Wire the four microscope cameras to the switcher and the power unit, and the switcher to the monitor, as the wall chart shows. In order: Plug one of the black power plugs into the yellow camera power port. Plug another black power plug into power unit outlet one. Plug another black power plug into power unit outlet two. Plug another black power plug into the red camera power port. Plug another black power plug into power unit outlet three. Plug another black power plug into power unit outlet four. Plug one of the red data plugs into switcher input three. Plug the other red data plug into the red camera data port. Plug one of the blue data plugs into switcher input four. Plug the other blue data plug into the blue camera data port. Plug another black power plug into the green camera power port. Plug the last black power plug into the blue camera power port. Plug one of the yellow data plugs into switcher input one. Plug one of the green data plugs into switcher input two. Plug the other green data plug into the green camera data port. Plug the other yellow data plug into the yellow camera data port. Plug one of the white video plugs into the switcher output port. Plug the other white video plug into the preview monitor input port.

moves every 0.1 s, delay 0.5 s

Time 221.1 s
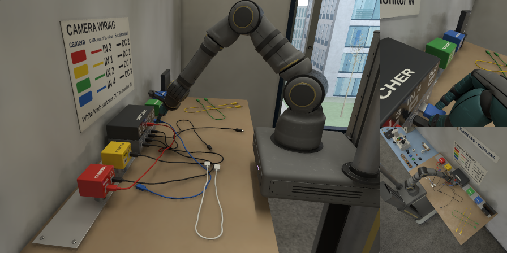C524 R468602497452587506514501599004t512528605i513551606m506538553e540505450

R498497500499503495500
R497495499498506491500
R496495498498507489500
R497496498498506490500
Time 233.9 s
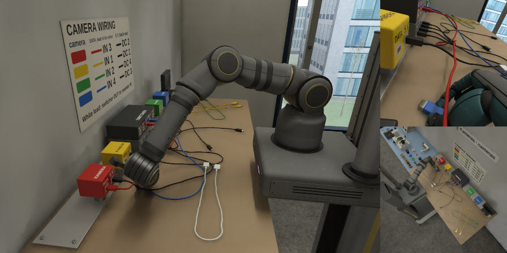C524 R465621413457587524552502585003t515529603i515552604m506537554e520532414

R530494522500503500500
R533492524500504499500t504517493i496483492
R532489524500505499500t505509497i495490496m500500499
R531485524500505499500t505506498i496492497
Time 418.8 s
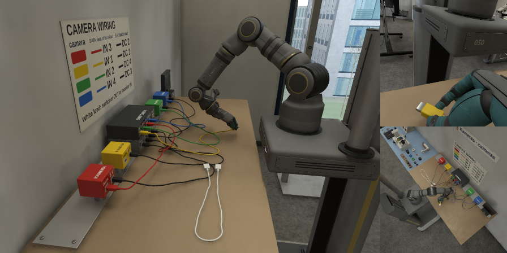C524 R548614503545583535560501420005t514526605i513550606m506538552e556518497

hold
hold
hold
hold
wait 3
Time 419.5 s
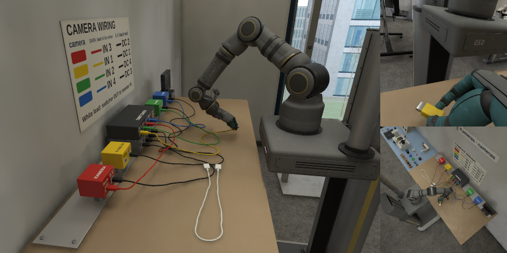C524 R548614503545583535560501420006t514526605i513550606m506538552e556517497

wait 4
R500500494e502500502
R499499487e504501504
R498499476e502499501
R497499467e499498498
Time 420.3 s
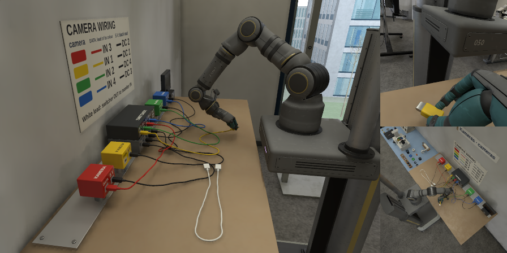C524 R548614503545583535560501420006t514526605i513550606m506538552e556518497

R496499460e498500498
R496499457e497501498
R495498455500499500500e495501496
R494497455500497500500e494502496
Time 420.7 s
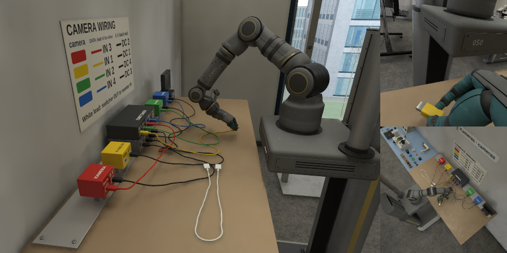C524 R548614501544583535560501420006t514526605i513550606m506538552e557518497

R492496455499494500500e491504495
R491495456499491500500e488505492
R489493456499489500500e484504487
R487492456500488500500
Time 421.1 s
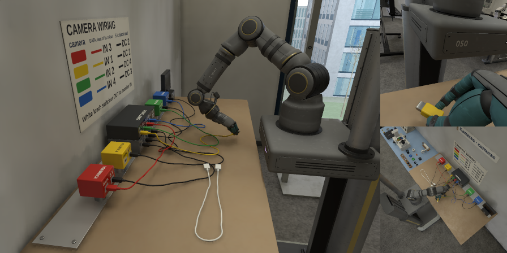C524 R547614490544582535560501420006t514526605i513550606m506538552e557517497

R484492458500486500500
R481492460500484500500
R477491464500481500500
R473489467499478500500
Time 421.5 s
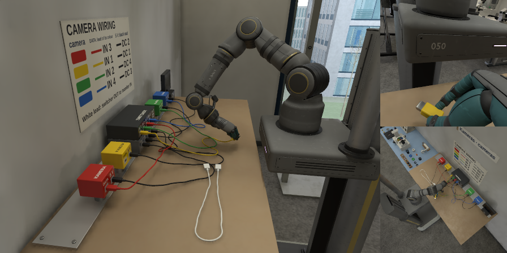C524 R545613476542583538565501424006t514526605i513550606m506538552e554518495

R470488470499476500500
R469488471500474500500
R468488471500474500500
R468489472500474500500
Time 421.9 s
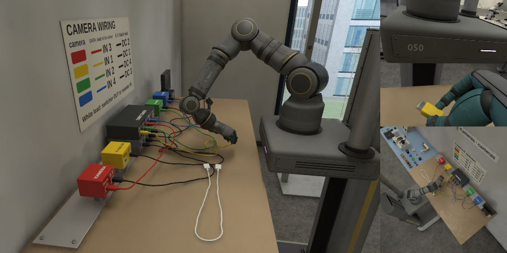C524 R539610462535582545577501437006t514526605i513550606m506538552e546520487

R469491475500474500500
R470493478500474501500
R471494481500473501500t500513496i501489497
R472495483500473501500
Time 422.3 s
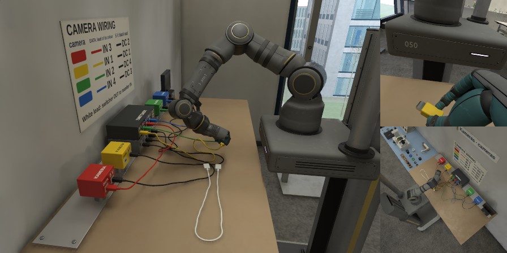C524 R529606454522583552591501459005t514526605i513550606m506538552e539522477

R473496485500473500500t500514496i502488496
R473496486500474500500
R473496487500474500500t501513496i502487495
R473496487500474500500t501512496i502488496
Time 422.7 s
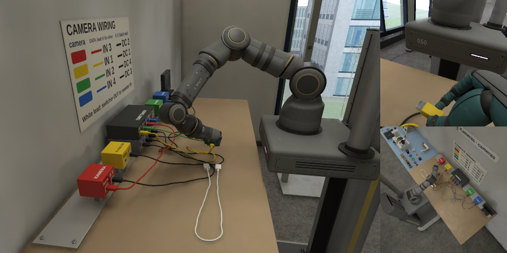C524 R521604448509583555598501482005t514526605i513550606m506538552e536525470

R473496487500473501500e500499474
R473495487500473501500t501514495i502486495e502495473
R474496486500473501500t501513496i502487495e503494475
R476496486500474500500
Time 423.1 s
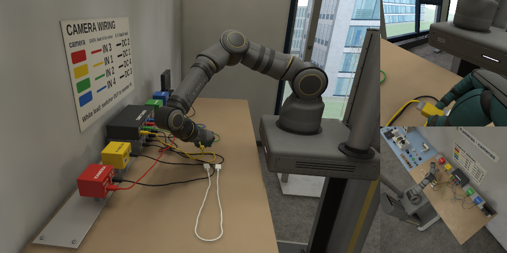C524 R510603443492583555599501513005t513527604i513550606m506538552e533527459

R477498486500474500500
R478498487500474500500t501511496i502488496
R479499487500473501500
R479499487500473501500
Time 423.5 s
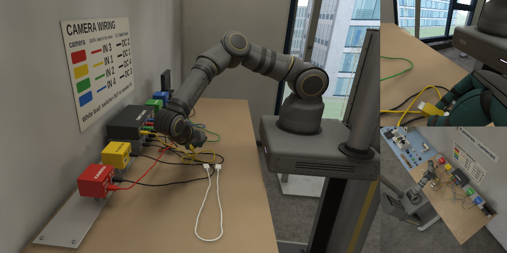C524 R502602439477583551592501540005t513527604i513550606m506538552e533527452

R479499487500473501500
R479499488500474500500
R479499488500474500500
R478499489500474500500
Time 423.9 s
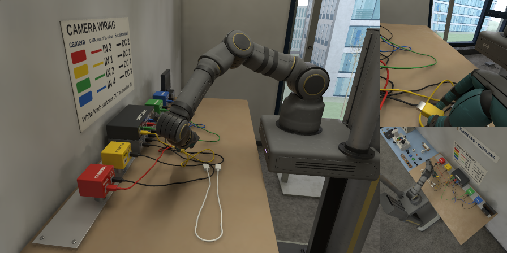C524 R494601434464583543577501563005t513527604i513550606m506538552e533526447

R477500490500473500500
R477501491500474500500
R479502493499475500500
R481502494499478501500t501514496i502486495
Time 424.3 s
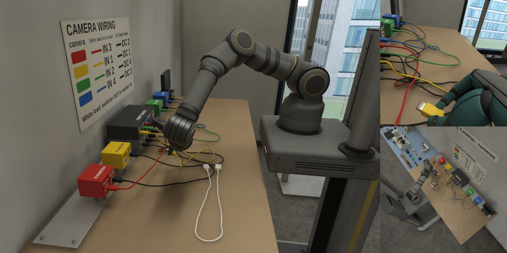C524 R488601430454583533559501580005t513527604i513550606m506538552e534525445

R484501496499483501500t501513496i502487496
R488501497500488501500t501512496i502488496
R493500498500493500500t502511497
R497500499500496500500
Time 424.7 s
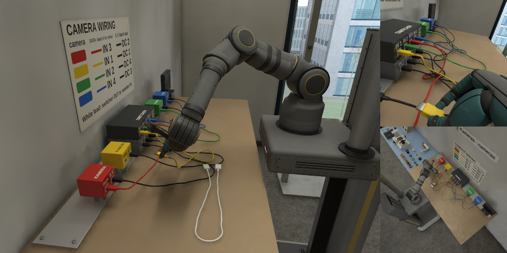C524 R479602426447583517532501595005t513527604i513550606m506538552e535523445

hold
hold
hold
R496501502500500499500
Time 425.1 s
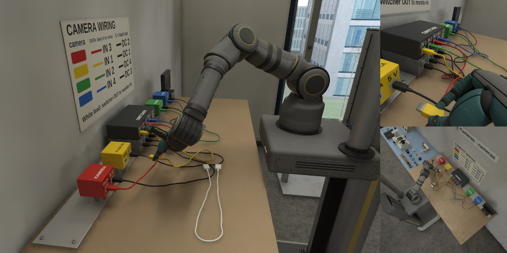C524 R475602425444583509517501599005t513527604i513550606m506538552e536522446

R491502503500500497500
R484504504501500495500
R479506504501500493500
R474508505502500493500
R473509505501500492500
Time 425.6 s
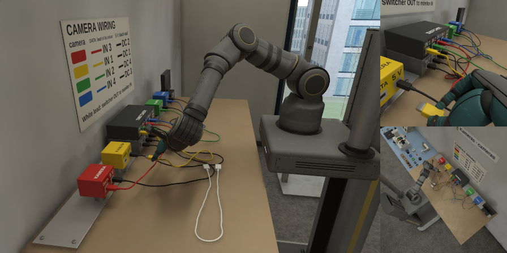C524 R475602425444583508515501599005t513527604i513550606m506538552e536522446

R474507505501500494500
R477505504t501512496
R481502504
R486501503
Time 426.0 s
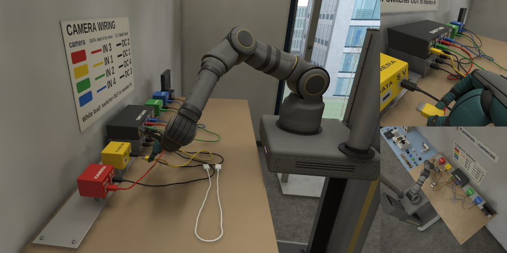C524 R470604425449585508516500599005t513527604i513550606m506538552e534526445

R491500502500500500500
hold
hold
hold
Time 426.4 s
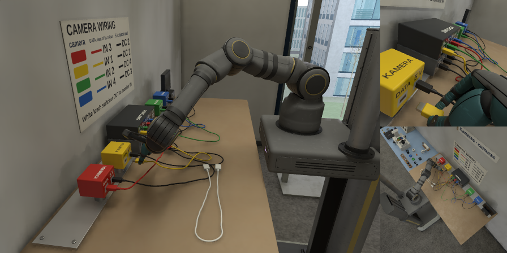C524 R462606427454588510516497599005t513527604i513550606m506538552e532533443

hold
R500499502
R499499502500501500500
Rt502513496i502487496
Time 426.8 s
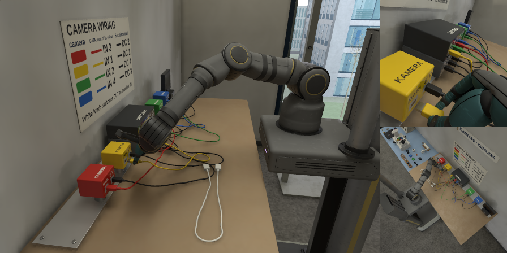C524 R459607427455589510516497599005t513527604i513550606m506538552e532534442

R498500502
R498500502
R497500502i502487495
R496499501
R496499501
R496499501
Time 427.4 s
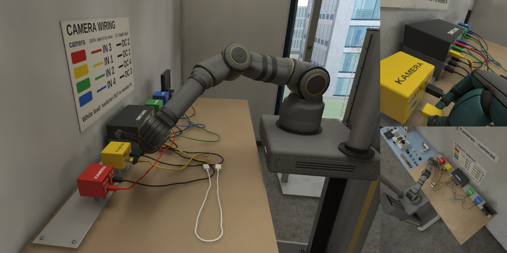C524 R459606427455589510516497599005t513527604i513550606m506538552e531535442

R496500502
R495500501
R495500501499501500500
R494500500t503515495i503485494
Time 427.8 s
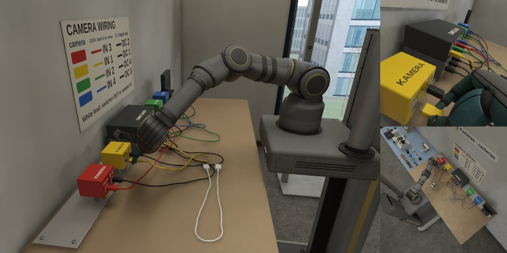C524 R458606428455589510517497599005t513527604i513550606m506538552e531536441

R494500500t503518494i503482493
R493501500500501500500t504520492i504479491
R493501500t504523491i504477490
R492501501t505524489i505474488
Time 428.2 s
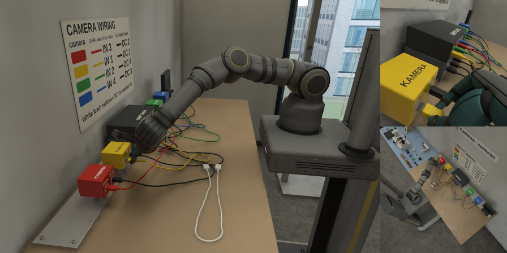C524 R457606428455589510517497599005t512527604i513550606m506538552e531537441

R491500502t506525489i505473487
R490500502i505472486
R490501502
R492501501
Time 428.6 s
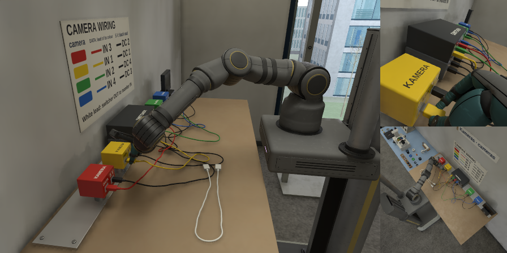C524 R456606427455589510518498598004t512528604i513550606m506538552e531538440

hold
hold
Rt509523490
hold
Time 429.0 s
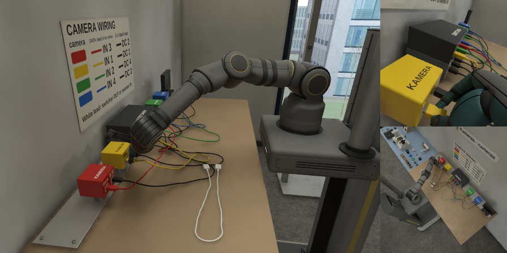C524 R455606428456589511518497598003t510529603i513551606m506538552e531540439

hold
R496501502500498501500
R498501502500496501500t510523490
R500500502500494501500
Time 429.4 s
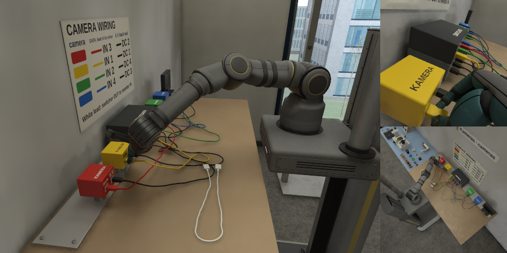C524 R454606428456589511518497598003t509530603i513551606m506538552e531541439

R501500503499493501500
R501500503499493500500
R502500503500493500500
R502499503500494500500
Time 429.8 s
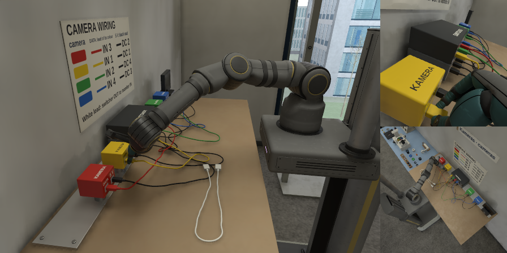C524 R454606428455589511517497598003t510529603i513551606m506538552e531540439

R502499502
R502499502500497500500
Rt505525488i505474487
hold
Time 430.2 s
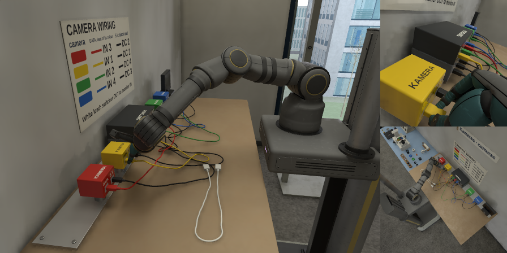C524 R455607428454589507510498599004t513528604i513550606m506538552e531536442

hold
hold
Rt502514496i502486495
Rt500500501i501500500
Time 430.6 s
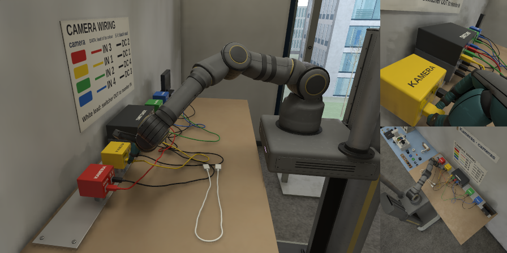C524 R455607428454589505506497600004t515528604i513550606m506538552e531534443

Rt500499500i500501500
Rt500499500i500502500
Rt500499499i499502500
Rt500498499i499503499
Rt500494499i500507499m500500502
Rt499494500i500506500m500499504
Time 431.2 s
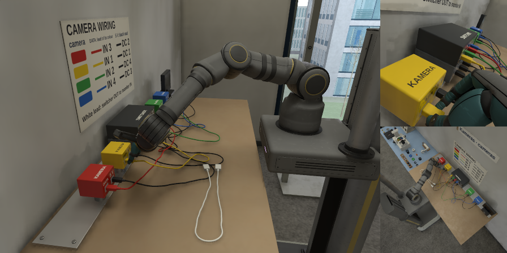C524 R455606428454589505506497600007t515525605i513551606m506538552e531533444

Rt498497500m500498507
Rm499500505
Rm499500505
Rm500500502
Rm500500502
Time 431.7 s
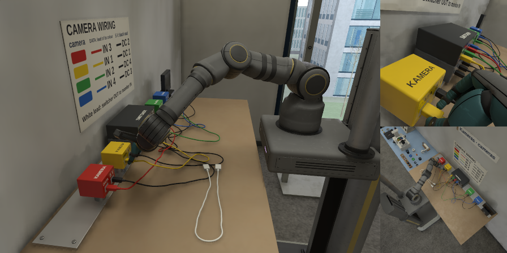C524 R455606428454589505506497600013t515521604i513556605m506538553e531533444

Rm500500502
hold
hold
R506493500t500499501i500502500
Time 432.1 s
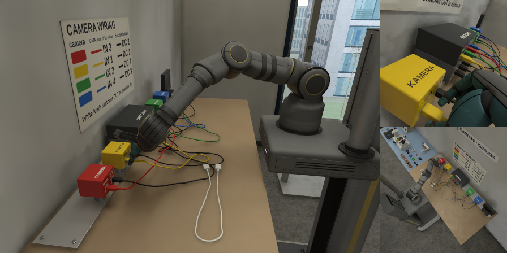C524 R455606428454589505506497600016t513519604i513559606m505537560e531533444

R513487499
R522479499500503501500
R529476499500507502500
R531479500500514503500
R531486500499519504500
R530492501499524505500
R529495501500526506500
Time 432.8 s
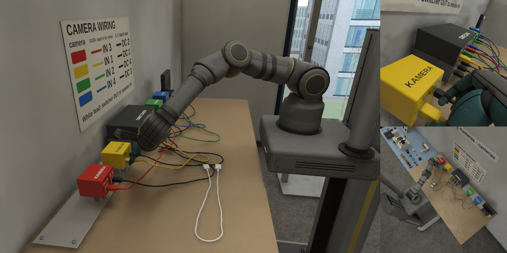C524 R457605428454589505506497600018t513519605i513560606m505537562e532530445

R529496502500527507500
R529497502500527506500
R531501503500527505500
R533506505500527503500e497509500
